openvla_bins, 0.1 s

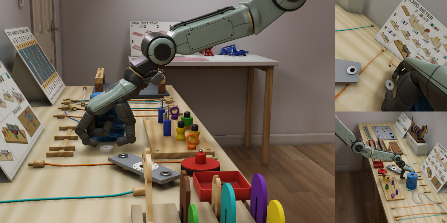R -143 84 1058, -1 98 21, -99 2 -13, 25, tips 22 26 128, 22 87 130, 8 53 89, -13 48 80. Camera 318, 1 -98 -21

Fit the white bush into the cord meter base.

128 128 128 128 128 128 56 128 128 128 128 128 128 128 128 128 128 128 128
